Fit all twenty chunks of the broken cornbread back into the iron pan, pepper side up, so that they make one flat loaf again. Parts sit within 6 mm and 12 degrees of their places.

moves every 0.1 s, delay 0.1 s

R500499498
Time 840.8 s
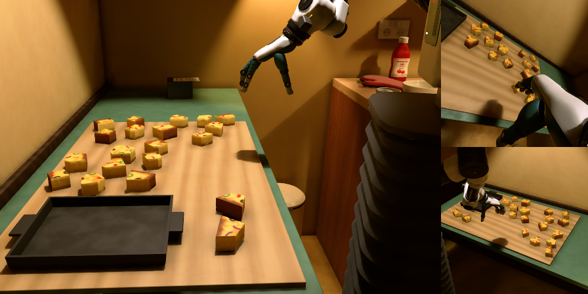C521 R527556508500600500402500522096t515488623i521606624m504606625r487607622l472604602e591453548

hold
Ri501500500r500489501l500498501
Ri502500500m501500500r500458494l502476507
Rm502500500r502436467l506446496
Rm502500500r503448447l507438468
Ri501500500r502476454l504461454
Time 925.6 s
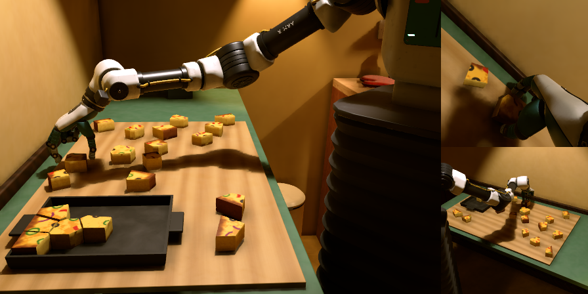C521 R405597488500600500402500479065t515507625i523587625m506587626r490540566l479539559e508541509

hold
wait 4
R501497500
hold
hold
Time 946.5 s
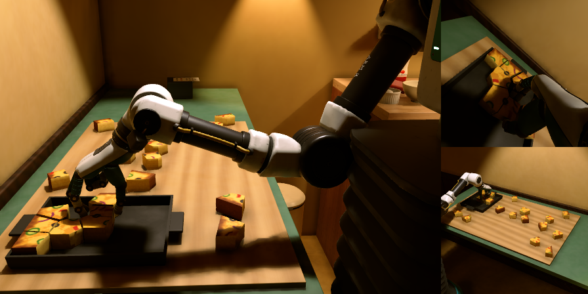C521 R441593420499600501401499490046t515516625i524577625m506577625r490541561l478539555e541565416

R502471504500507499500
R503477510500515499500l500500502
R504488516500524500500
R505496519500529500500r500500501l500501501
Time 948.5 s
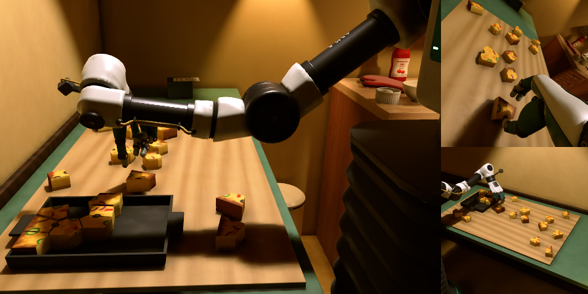C521 R448584461500600501535499594046t515516625i524577625m506577625r490540566l478539559e520548426

hold
hold
hold
hold
R500504498t500494500i500506500m500506500
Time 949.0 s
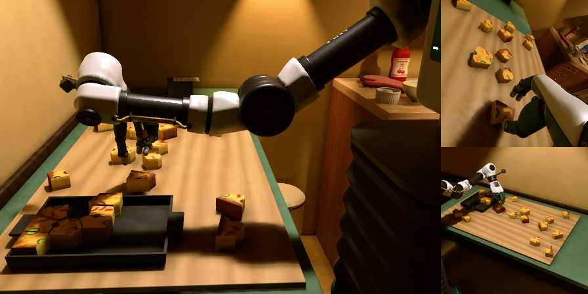C521 R449584462500600501541499591046t515516625i524577625m506577625r490540566l478539559e517545427

R499510498499499500500t500489500i500511500m500511500
R500519499
R500524499
R501522499
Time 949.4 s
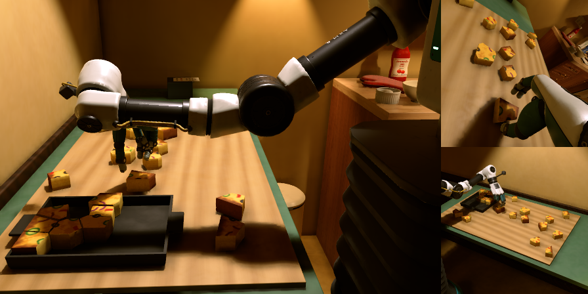C521 R448589462500600500541500591064t515507625i524586625m506587625r490540566l478539559e517545427

R501515499500500501500
R502507499
hold
hold
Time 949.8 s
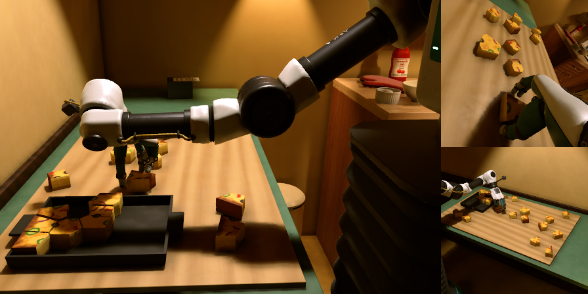C521 R448597462500600500541500591068t515505625i524588625m506588625r490540566l478539559e518546427

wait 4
R501497499
hold
hold
hold
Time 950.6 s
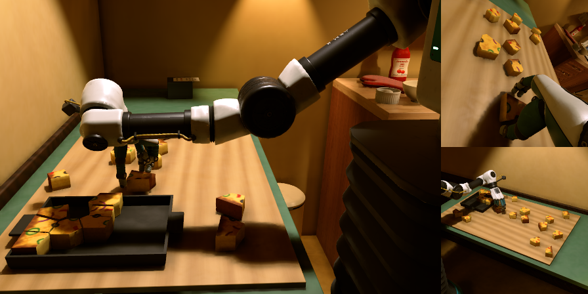C521 R448596462500600500541500591068t515505625i524588625m506588625r490540566l478539559e518546427

Rt500504500i500495500m500495500
hold
Rt500504500i500495500m500495500
Rt500504500i500495500m500495500
Ri500495500m500495500
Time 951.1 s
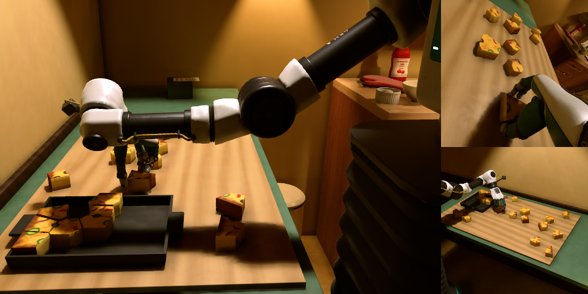C521 R448596462500600500541500591058t515509625i524582625m506583625r490540566l478539559e518546427

Rt500504500i500495500m500495500
Rt500504500i500495500m500495500
Rt500504500i500495500m500495500
Rt500499500i500495500m501500500
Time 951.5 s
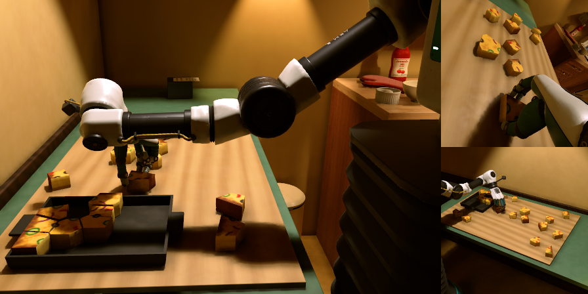C521 R448596462500600500541500591050t515512625i524576625m506577625r490540566l478539559e518546427

Rt500502500i500499500m500499500
Rt500507499i499498499m500498499r500500499l501501499
Rt500511499i499497499m499495499r500500497l501500497
Rm500496499
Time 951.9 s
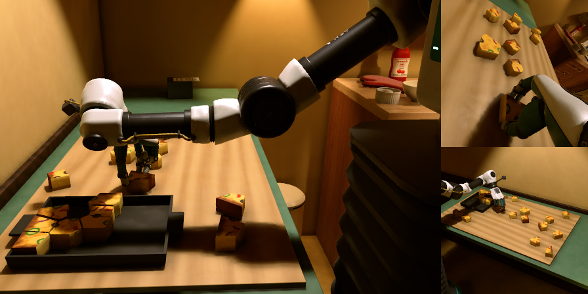C521 R448596462500600500541500591047t515514624i523576625m506576625r490540565l479539558e518546427

Ri500495499m500495499r500500497l501500497
Rt501508499i500494499r500500497l501500497
hold
R501494499i500495500r500500497l500500498
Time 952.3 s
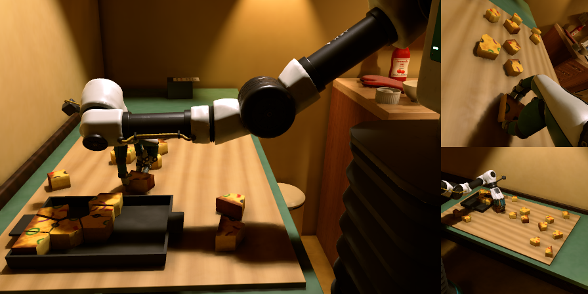C521 R448596462500600500541500591046t515514624i524575625m506576625r490540562l480539555e518546427

R501485499
R500476498500498500500t500509499r500501497l500501498
R499469497500496500500
R495473493501490500500
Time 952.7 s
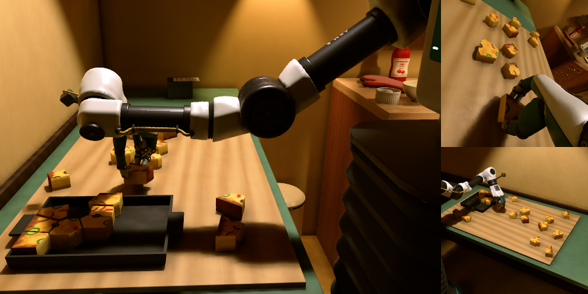C521 R448590462500600499539501592046t515514624i524575625m506575625r491540559l479540553e518546427

R490484487501481500500i499495499r499501498l500501499
R486494483500474500500
R484497480500470500500
R484498480500469500500r500502499l500501499
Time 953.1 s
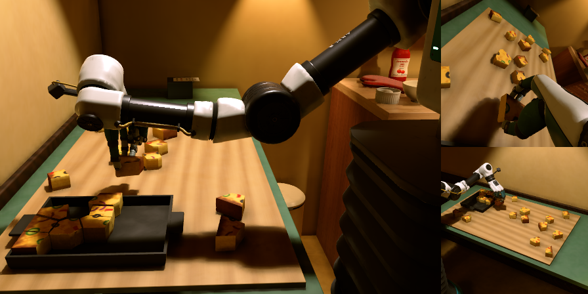C521 R442584455500600500504500600046t515514624i524575625m506575625r490541557l479541552e520548423

R484499480500469500500
R483498480500469501500
R483498481500469501500
R483498480500468501500
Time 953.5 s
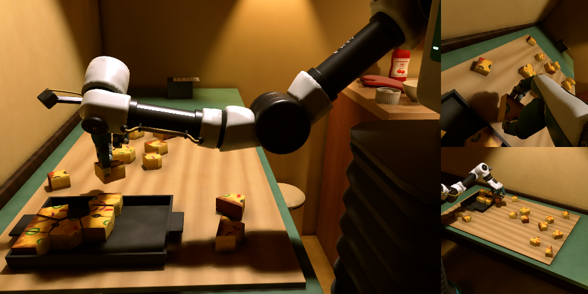C521 R435584448500600500465500594046t515514624i524575625m506575625r490543556l478542551e523551420

R484498480500469500500
R484498480500469500500
R483498480500469501500
R483498480500469501500
